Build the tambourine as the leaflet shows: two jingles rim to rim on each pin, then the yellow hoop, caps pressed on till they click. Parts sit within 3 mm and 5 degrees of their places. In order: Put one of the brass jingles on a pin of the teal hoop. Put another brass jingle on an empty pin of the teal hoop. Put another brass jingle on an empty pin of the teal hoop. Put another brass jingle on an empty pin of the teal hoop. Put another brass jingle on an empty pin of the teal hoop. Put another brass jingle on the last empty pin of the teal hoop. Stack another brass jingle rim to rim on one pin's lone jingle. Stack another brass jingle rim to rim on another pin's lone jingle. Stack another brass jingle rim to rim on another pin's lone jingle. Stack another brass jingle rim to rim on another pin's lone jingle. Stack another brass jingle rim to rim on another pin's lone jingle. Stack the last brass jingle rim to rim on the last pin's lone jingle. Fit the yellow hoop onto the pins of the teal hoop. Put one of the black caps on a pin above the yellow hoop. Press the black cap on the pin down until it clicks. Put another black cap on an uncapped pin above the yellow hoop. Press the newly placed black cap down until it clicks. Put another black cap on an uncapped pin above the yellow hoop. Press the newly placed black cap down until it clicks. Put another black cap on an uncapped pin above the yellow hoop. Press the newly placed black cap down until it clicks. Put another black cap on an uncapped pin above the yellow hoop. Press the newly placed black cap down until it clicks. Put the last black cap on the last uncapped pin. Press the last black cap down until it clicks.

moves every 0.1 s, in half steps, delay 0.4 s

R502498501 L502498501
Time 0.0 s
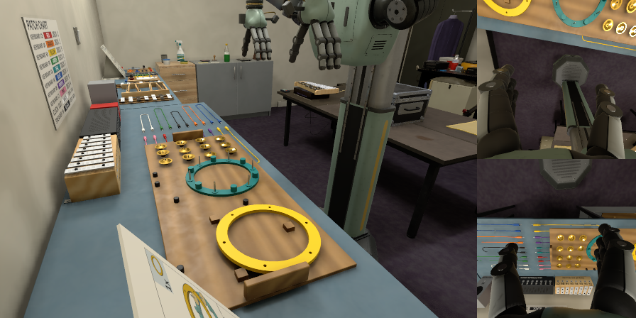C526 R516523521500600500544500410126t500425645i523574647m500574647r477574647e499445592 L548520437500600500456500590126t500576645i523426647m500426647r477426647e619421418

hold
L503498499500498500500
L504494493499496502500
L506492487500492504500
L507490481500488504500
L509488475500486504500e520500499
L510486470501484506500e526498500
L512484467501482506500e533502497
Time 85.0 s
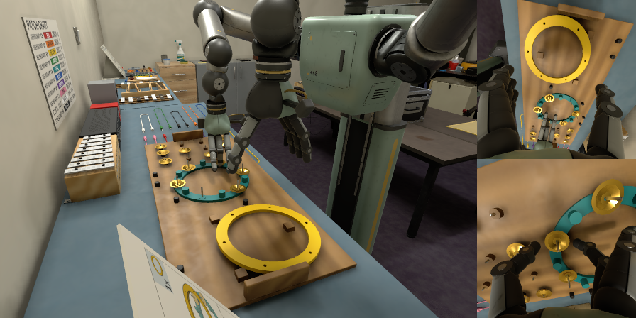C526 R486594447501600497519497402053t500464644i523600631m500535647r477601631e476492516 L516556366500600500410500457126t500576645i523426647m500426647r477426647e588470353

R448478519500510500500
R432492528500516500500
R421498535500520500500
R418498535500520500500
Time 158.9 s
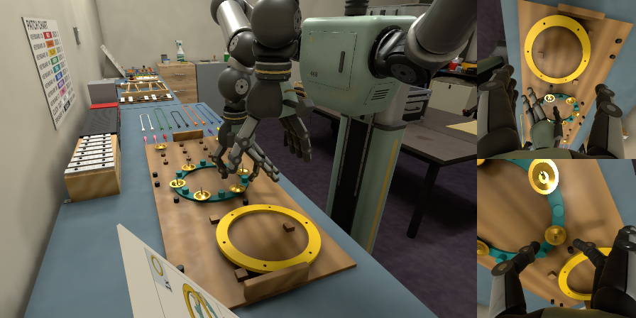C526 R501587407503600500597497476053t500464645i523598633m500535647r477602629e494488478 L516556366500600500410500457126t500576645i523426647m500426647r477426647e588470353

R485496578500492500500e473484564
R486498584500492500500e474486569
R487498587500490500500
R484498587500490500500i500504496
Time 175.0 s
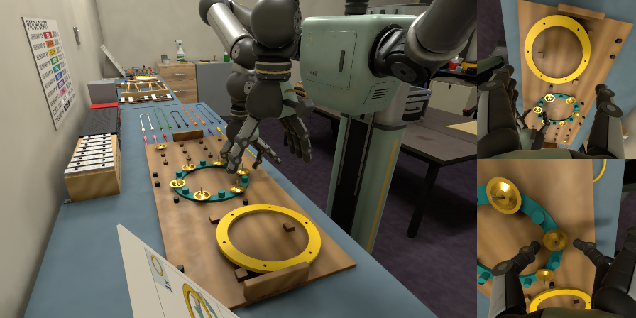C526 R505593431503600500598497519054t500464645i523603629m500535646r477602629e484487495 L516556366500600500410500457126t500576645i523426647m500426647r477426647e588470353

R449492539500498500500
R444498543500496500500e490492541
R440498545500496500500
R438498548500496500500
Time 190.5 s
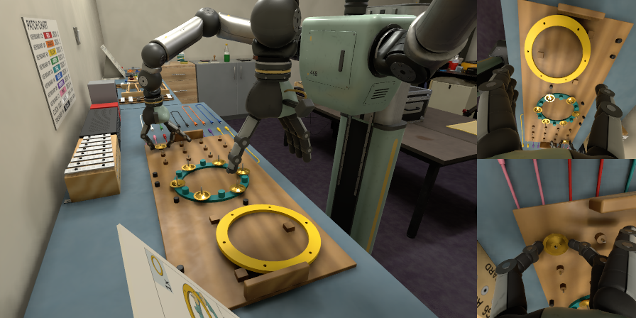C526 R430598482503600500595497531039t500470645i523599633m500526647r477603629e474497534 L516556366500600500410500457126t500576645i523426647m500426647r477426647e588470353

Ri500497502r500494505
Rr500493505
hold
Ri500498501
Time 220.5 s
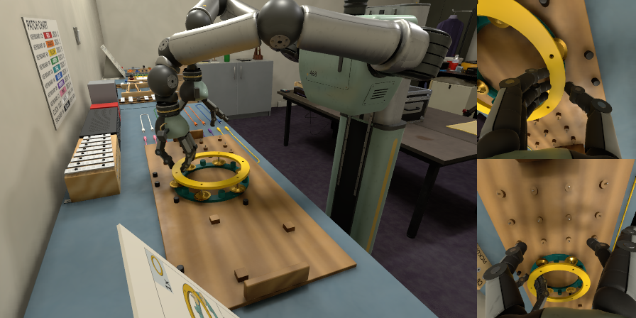C526 R466575472500600500593500536100t500440645i523600631m500558647r477603629e481479541 L458589426507600500401507513018t500521645i523481646m500485646r477480647e526499412

L504500500
hold
L506498499
hold
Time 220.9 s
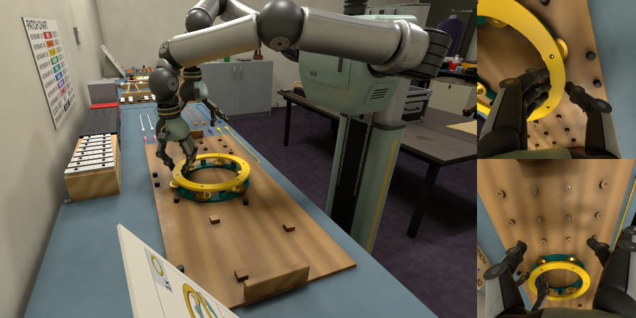C526 R466575472500600500593500536100t500440645i523600631m500558647r477603629e481479541 L459591426508600500401508513018t500521645i523481646m500485646r477481647e526499411

hold
hold
hold
hold
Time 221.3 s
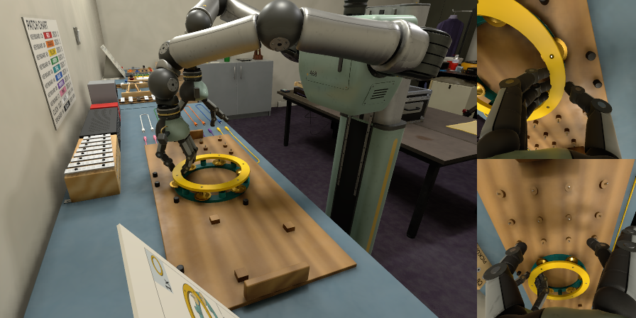C526 R466575472500600500593500536100t500440645i523600631m500558647r477603629e481479541 L459591426508600500401508513018t500521645i523481646m500485646r477481647e526500412

hold
L506500499i500513494m500509497r500514494
hold
L504502500
L504504500
L504506500
L504506498
L504504498
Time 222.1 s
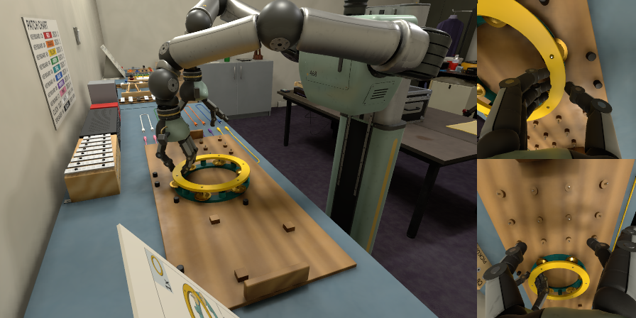C526 R466575472500600500593500536100t500440645i523600631m500558647r477603629e481479541 L459592426508600500401508513019t500521645i523482646m500485646r477481647e526500411

hold
hold
hold
hold
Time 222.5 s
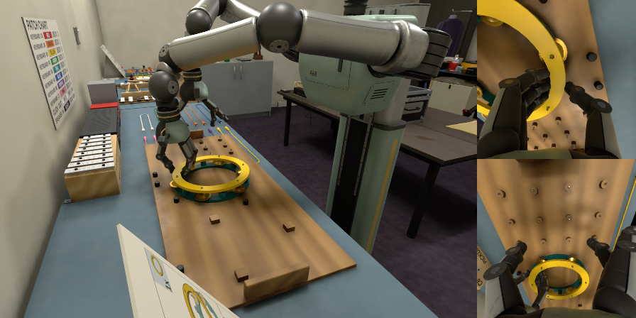C526 R466575472500600500593500536100t500440645i523600631m500558647r477603629e481479541 L459593426508600500401508513019t500521645i523482646m500485646r477481646e525501412

L506500499
hold
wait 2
L506500499502500501500t500491498i500507498m500505499r500507498
Lt500499500i500501500m500501500r500501500
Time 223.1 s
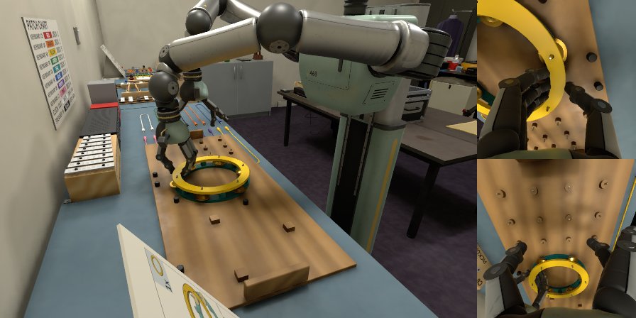C526 R466575472500600500593500536100t500440645i523600631m500558647r477603629e480479541 L459593426507600500401507513018t500521645i523482646m500485646r477481646e525501412

Lt500501500i500499500m500499500r500499500
hold
Lt500501500i500499500m500499500r500499500
L504500500i500499500m500498500r500499500
Lt500504500i500495500m500495500r500495500
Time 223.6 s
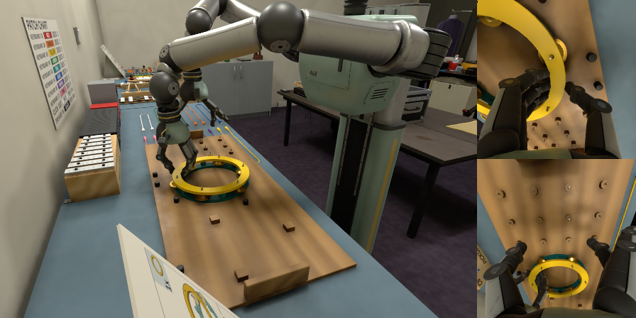C526 R466575472500600500593500536100t500440645i523600631m500558647r477603629e480479541 L459593426506600500401506513020t500522645i523481646m500484647r477480647e526501410

Lt500509499i500491500m500488500r500492500
Lt500510499i500490501m500488500r500492500
Lt500506500i500494501
Lt500502500
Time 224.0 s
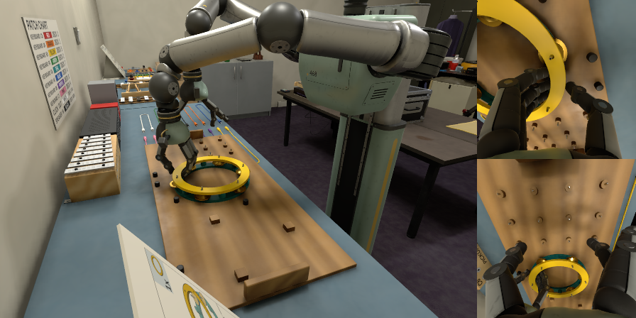C526 R466575472500600500593500536100t500440645i523600631m500558647r477603629e480479541 L459594426507600500401507513023t500524645i523480646m500483647r477479647e526501411

hold
hold
hold
L504488498
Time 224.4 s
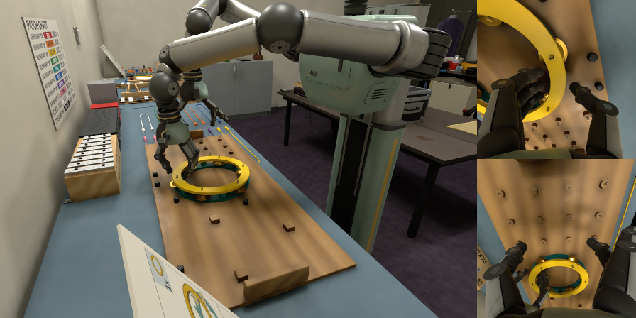C526 R466575472500600500593500536100t500440645i523600631m500558647r477603629e481479541 L459594426507600500401507513042t500532645i523471647m500472647r477471647e525501411

L504478498
L504468498
L503464499
L504468500
L506476499
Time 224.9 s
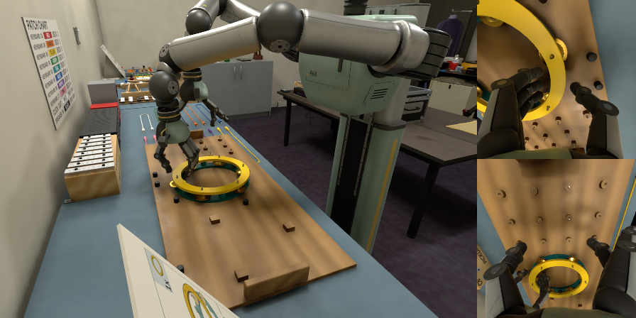C526 R466575472500600500593500536100t500440645i523600631m500558647r477603629e481479541 L459592426507600500401507513044t500532645i523470647m500470647r477470647e526500411

hold
L506496499
hold
hold
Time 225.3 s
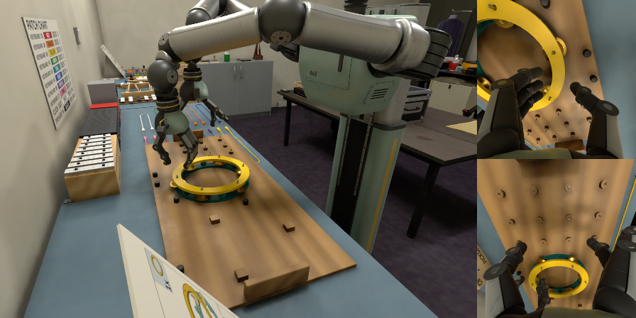C526 R466575472500600500593500536100t500440645i523600631m500558647r477603629e481479541 L459586426507600500401507514044t500532645i523470647m500470647r477470647e526497411

L504498493500504500500
L505496484500508500500
L506496473499512502500
L508496462499514502500
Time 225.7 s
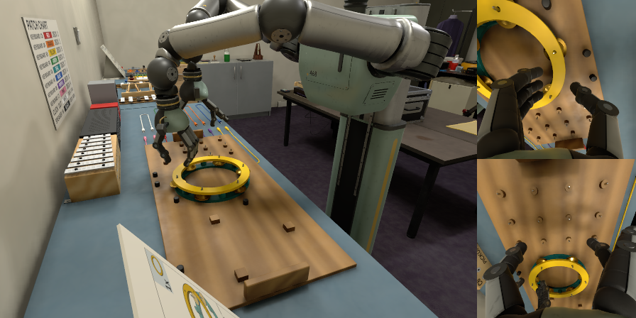C526 R466575472500600500593500536100t500440645i523600631m500558647r477603629e480479541 L459585426507600500401507513044t500532645i523470647m500470647r477470647e527496411

L509494453501518503500
L509494449501522503500
L510494444501524503500
L512492441501526503500
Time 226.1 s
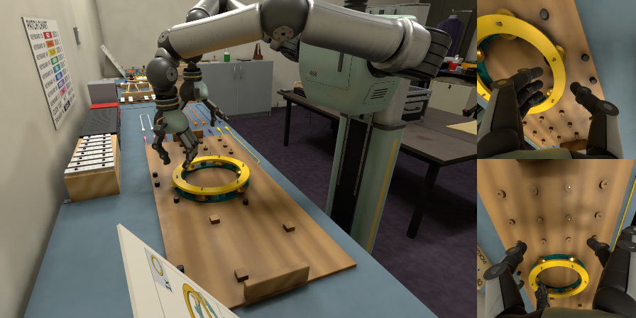C526 R466575472500600500593500536100t500440645i523600631m500558647r477603629e480479541 L459585422507600499402507520044t500532645i523470647m500470647r477470647e527495409

L511490443501526503500
L510492447499524502500
L509492453500520500500
L508492458502518501500
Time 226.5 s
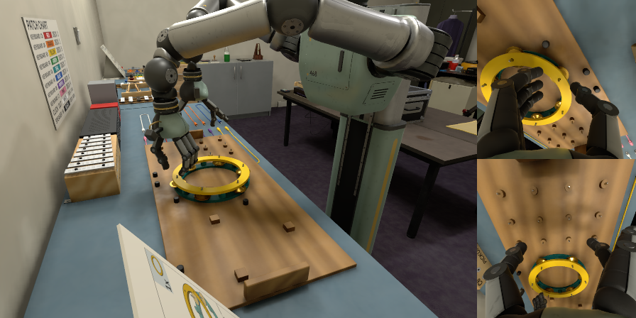C526 R466575472500600500593500536100t500440645i523600631m500558647r477603629e481479541 L460584410505600499407505536044t500532645i523470647m500470647r477470647e530492401

L506494468501514503500
L506498480499508502500
L504500491
hold
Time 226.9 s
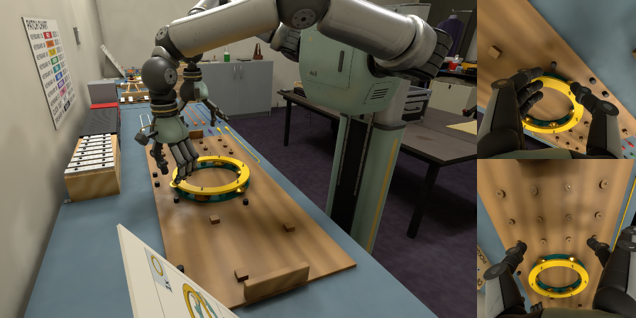C526 R466575472500600500593500536100t500440645i523600631m500558647r477603629e481479541 L461582399504600498414504551044t500532645i523470647m500470647r477470647e533489395

hold
hold
hold
hold
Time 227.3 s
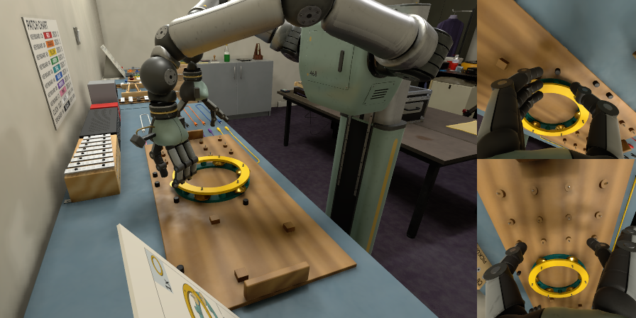C526 R466575472500600500593500536100t500440645i523600631m500558647r477603629e481479541 L462582395503600498417503556044t500532645i523470647m500470647r477470647e534488393

L502498501
hold
L502498501
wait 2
Li500499500r500499500
Lt500506502i500489502m500494502r500490502
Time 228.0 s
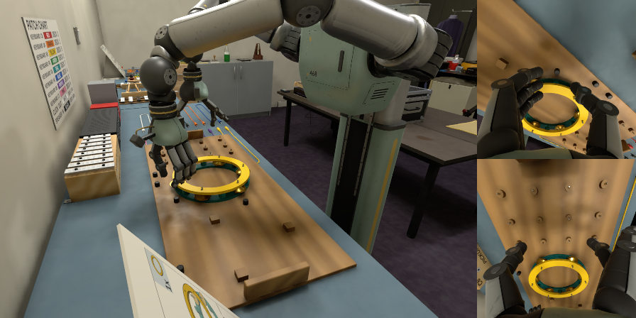C526 R466575472500600500593500536100t500440645i523600631m500558647r477603629e481479541 L461582396503600498417503556044t500532645i523470647m500470647r477470647e534488393

Lt500520504i500470502m500479503r500470502
Lt500535502i500450496m500465502r500450496
Lt500535499i500442484m500463498r500441484
Lt500529496i500454481m500473496r500454481
Lt500518496m500486497
Li500488491r500489491
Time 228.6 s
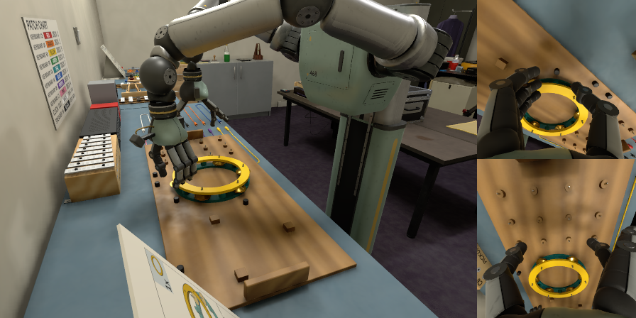C526 R466575472500600500593500536100t500440645i523600631m500558647r477603629e481479541 L461582396503600498417503556055t500537647i523460649m500464649r477461649e534488393

Lr500495496
Lt500500499m500502500
L504500500t500495500m500506500
L506502499t500491500m500509500
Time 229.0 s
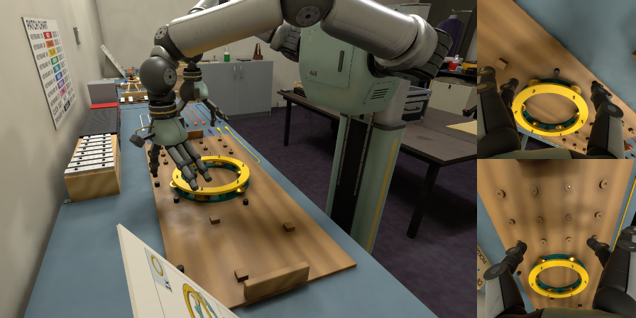C526 R466575472500600500593500536100t500440645i523600631m500558647r477603629e481479541 L461582396503600498417503556126t500571646i523402633m500428647r477402633e534488393

L506508499t500490500m500510500
L504512500t500489500m500510500
L504514500t500491500m500511500
L504516498t500493499m500510499
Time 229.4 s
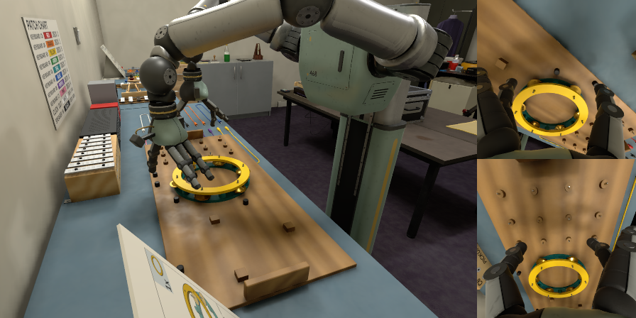C526 R466575472500600500593500536100t500440645i523600631m500558647r477603629e481479541 L461582396503600498417503556126t500574645i523398630m500427647r477397629e534488393

L506520499t500494499m500511499e492526497
L504522500t500494500m500511500e493530496
L504524500t500493500m500511500e492528497
L506522499t500492500m500511500e494524498
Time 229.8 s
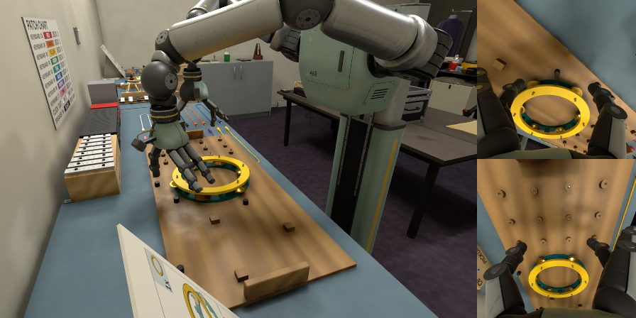C526 R466575472500600500593500536100t500440645i523600631m500558647r477603629e481479541 L462585396503600498417503556103t500562645i523398629m500441647r477397629e534489392

L506522499t500491500m500512500
L503520499t500491500m500512500
L503518499t500491500m500512500
L504518500t500491500m500512500
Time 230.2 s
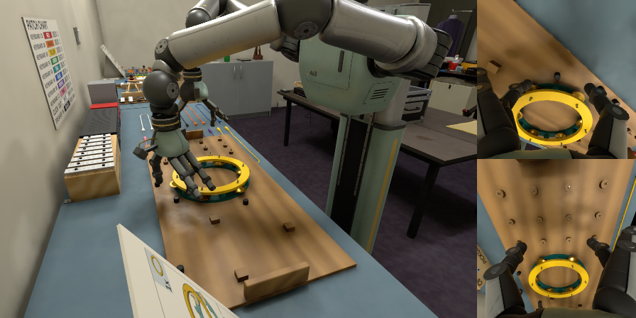C526 R466575472500600500593500536100t500440645i523600631m500558647r477603629e480479541 L462590396503600498417503556084t500555645i523398629m500454647r477397629e533494391

L504516500t500492500m500511500
L504514500t500491500m500505500
L503508499t500490500m500504500
L503504499t500489500m500502500
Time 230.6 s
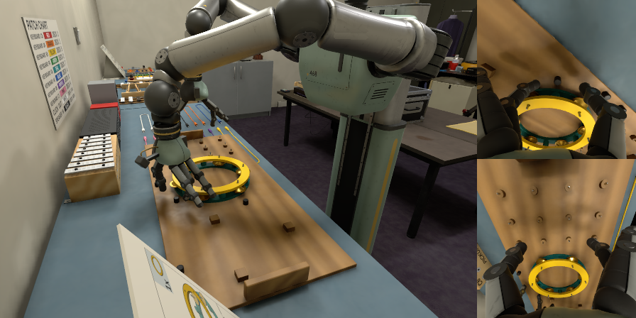C526 R466575472500600500593500536100t500440645i523600631m500558647r477603629e481479541 L462594396503600498417503556065t500548645i523398629m500465647r477397629e532497390

Lt500488500
Lt500497499m500504499
Lt500491498i500503503m500514496r500503502
Lt500485495i500506505m500524491r500505505
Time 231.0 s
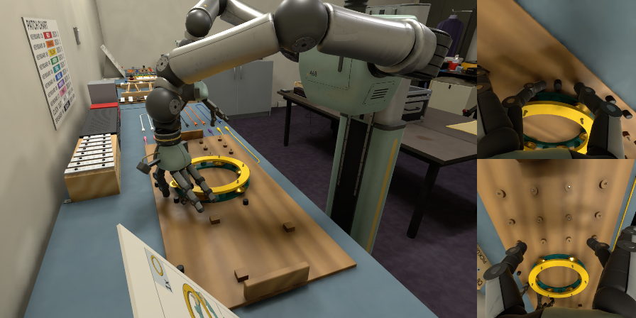C526 R466575472500600500593500536100t500440645i523600631m500558647r477603629e481479541 L462597396503600498417503556045t500539645i523398629m500476647r477397629e532499390

Lt500480493i500506505m500529487r500506505
Lt500483494i500506505m500519491r500506505
Lt500503502i500495496m500481506r500496497
Lt500505503m500477507
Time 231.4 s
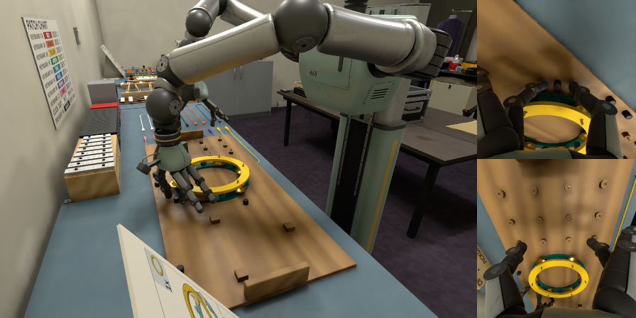C526 R466575472500600500593500536100t500440645i523600631m500558647r477603629e481479541 L462598396503600498417503556030t500529645i523398630m500481646r477398629e532499390

Lt500506504m500474508
Lt500504502m500488503
Lt500501501m500501500
hold
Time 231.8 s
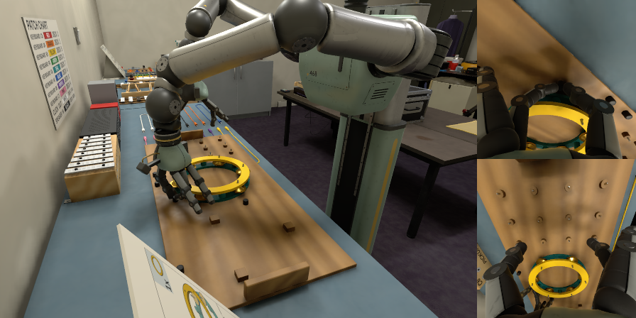C526 R466575472500600500593500536100t500440645i523600631m500558647r477603629e480479541 L462597396503600498417503556007t500519642i523403634m500495641r477403634e532499390

Lm500505499
Lt500499500
Lt500496500m500504500
Lt500494500m500506500
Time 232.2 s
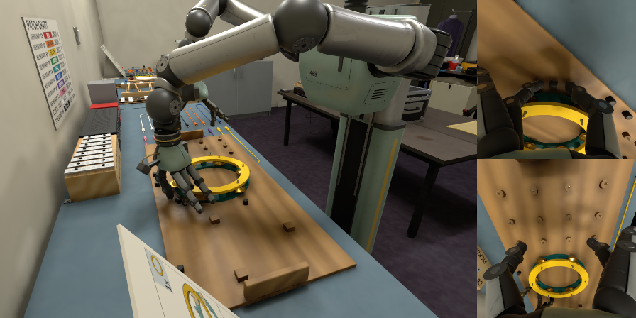C526 R466575472500600500593500536100t500440645i523600631m500558647r477603629e481479541 L462598396503600498417503556033t500523645i523398630m500473648r477399630e532499390

hold
Lt500494500m500506500
Lt500494500m500506500
Lt500494500m500506500
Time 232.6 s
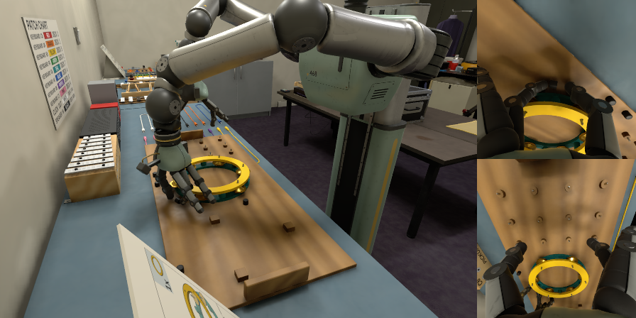C526 R466575472500600500593500536100t500440645i523600631m500558647r477603629e480479541 L462598396503600498417503556026t500522645i523398630m500479647r477399630e532499390

Lt500494500m500506500
Lt500499499m500502499
Lt500497498m500507497r500500499
Lt500494497i500504503m500512495r500503502
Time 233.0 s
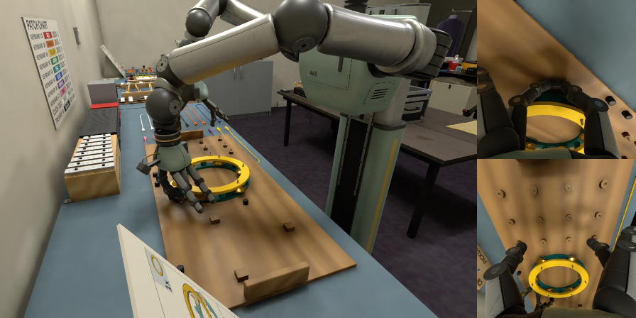C526 R466575472500600500593500536100t500440645i523600631m500558647r477603629e481479541 L462598396503600498417503556013t500516645i523398630m500485647r477399630e532499390

Li500507506m500511495r500507505
L503498499i500509507r500507505
Lt500493498i500507505m500510496r500505503
L503496499r500502501
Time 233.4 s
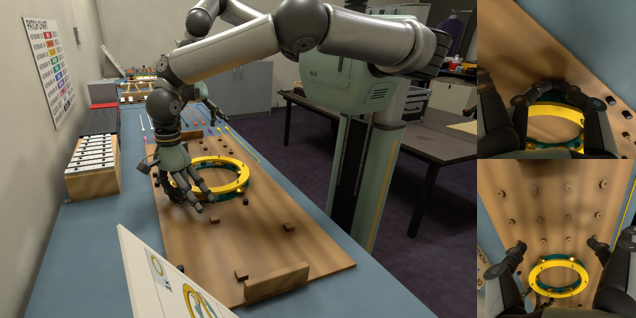C526 R466575472500600500593500536100t500440645i523600631m500558647r477603629e481479541 L462598396503600498417503556009t500514645i523398630m500487647r477400631e532499390

L503494499i500505504
L504490500i500506504r500498498
L504488500
L503488499i500502501
